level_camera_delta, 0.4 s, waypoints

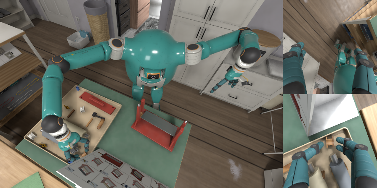R -264 730 151, 26 93 -26, -71 0 -70, 32, tips 0 -25 145, 12 24 146, -12 24 146. L 512 600 498, 0 100 0, -93 0 -37, 126, tips 0 75 145, 12 -74 147, -12 -74 147. Base. Camera 782, 4 81 58, 100 -5 0

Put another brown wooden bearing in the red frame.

R502525498500500500501t500500500i500500500m500501500 L500500500 B500500500
